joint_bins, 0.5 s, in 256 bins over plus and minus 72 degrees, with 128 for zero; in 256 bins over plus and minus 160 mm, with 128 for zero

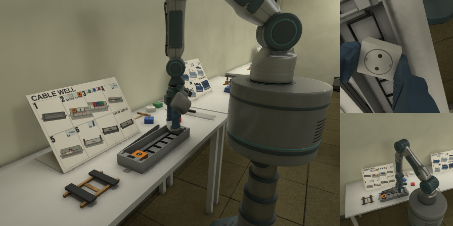R joints -39 47 133 -3 0 -24, 313 230 96, 0 0 -100, -91 41 0, 49. Torso joints 296. Base. Camera -299 871 469, 67 -66 -34, -70 -71 0

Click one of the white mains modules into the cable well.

114 130 115 131 139 107 102 128 128 128 128
